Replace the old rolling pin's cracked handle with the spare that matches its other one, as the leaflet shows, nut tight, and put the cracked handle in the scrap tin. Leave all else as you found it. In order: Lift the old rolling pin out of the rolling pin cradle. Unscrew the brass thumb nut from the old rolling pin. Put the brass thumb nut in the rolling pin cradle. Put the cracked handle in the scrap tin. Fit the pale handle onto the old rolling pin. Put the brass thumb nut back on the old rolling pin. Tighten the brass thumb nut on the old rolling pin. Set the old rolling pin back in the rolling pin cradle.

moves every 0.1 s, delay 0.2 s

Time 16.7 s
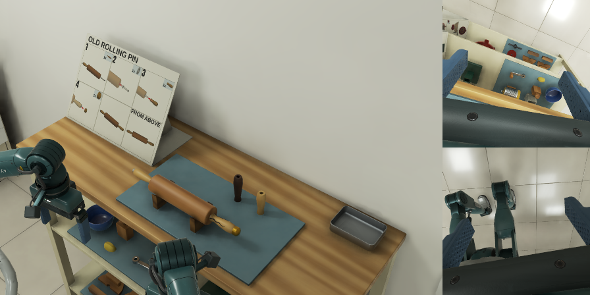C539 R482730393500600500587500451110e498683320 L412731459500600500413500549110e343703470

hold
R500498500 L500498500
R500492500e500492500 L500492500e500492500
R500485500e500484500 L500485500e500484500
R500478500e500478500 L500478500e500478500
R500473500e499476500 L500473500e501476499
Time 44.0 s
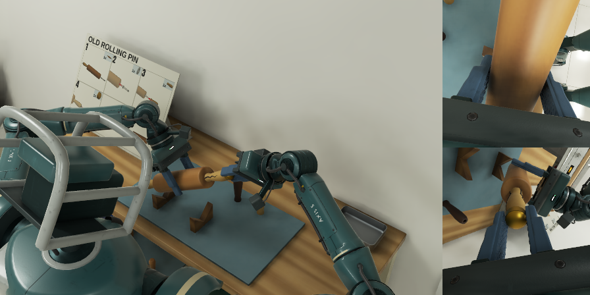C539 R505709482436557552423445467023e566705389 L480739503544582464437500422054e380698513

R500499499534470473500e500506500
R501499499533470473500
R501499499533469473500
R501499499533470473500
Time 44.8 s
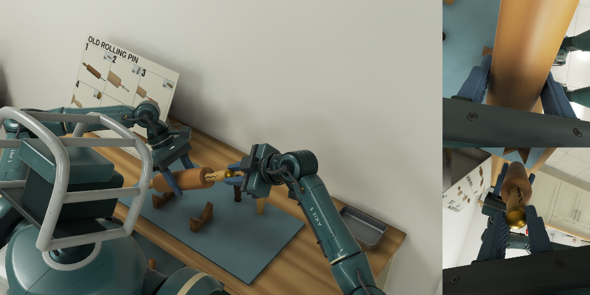C539 R505708482436557552487558420023e565712392 L480739503544582464437500422054e380698513

R501499499533469473500
R501499498532470473500
R501499498529473476500
R501498499525477479500
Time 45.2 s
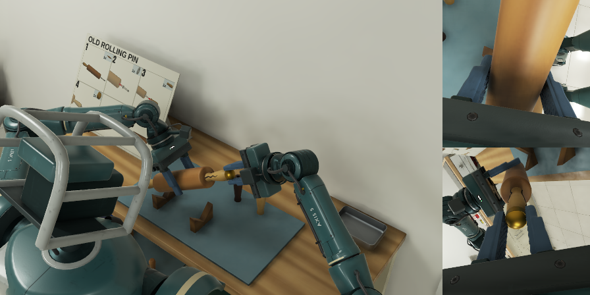C539 R506708482436557551543582462023e565714393 L480739503545582464437500422054e380698513

R501498499519483485500
R501499499512489490500
R501499499506495495500
R501498499
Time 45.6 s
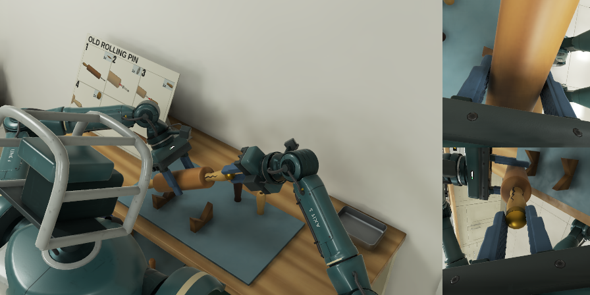C539 R506708482436557551566575499023e564716394 L480739503544582464437500422054e380698513

R501498499500500500500
hold
R501498499500500500514
R501498499500500500510
hold
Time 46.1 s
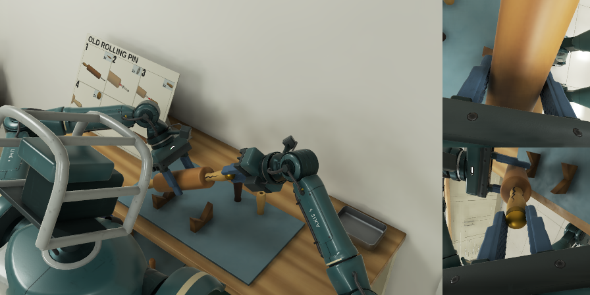C539 R506708482436557551567574502034e564716395 L479739504544582464437500422054e380698513

hold
R500500500499501501500
R499500500496503503500
R499501499492507506500
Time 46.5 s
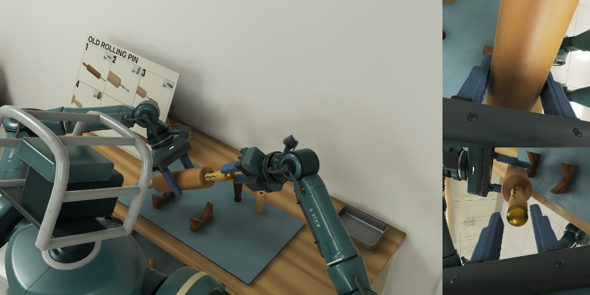C539 R506708482436557551567575500033e564716394 L479739504544582464437500422054e380698513

R499501499485514512500
R500500500478520518500
R500500500473525523500
R500500499469528525500
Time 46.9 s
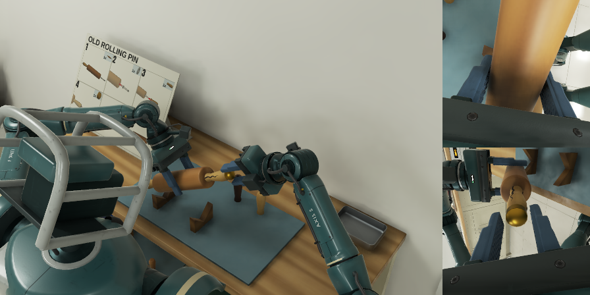C539 R506708482436557551552581474033e564715394 L479739503544582464437500422054e380698513

R500500499466530527500e502490496
R500499500466530528500
R500500500467530527500
R500500500466531528500
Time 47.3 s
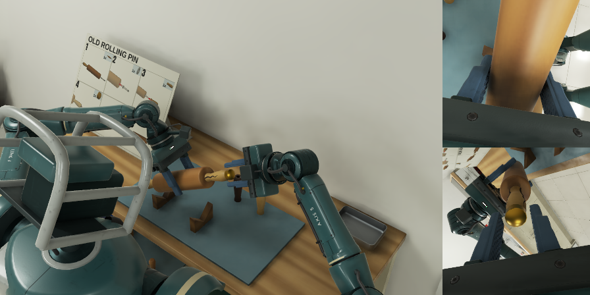C539 R506708482436557551501567426033e565712392 L479739503544582464437500422054e380698513

R500500500466531527500
R500500500466531527500
R500499500466530527500
R500500500466530528500e502490494
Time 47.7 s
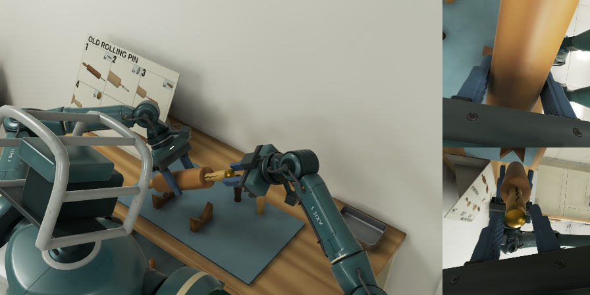C539 R506708482436557552447515417033e566709391 L479739503544582464437500422054e380698513

R500500500466531528500
R500500500467531527500
R499500500466531527500
R500501500466531527500
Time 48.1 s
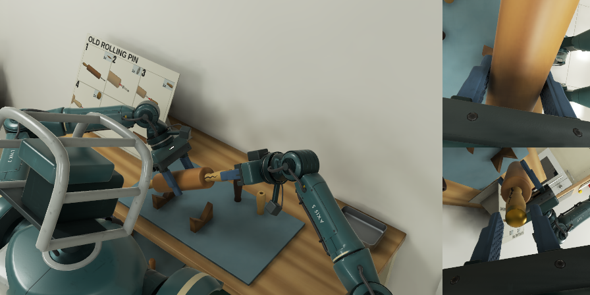C539 R506708482436557551423455455033e566705389 L479739503544582464437500422054e380698513

R500500500466531527500
R500499499467530527500
R500499499467530528500
R500500500466530528500
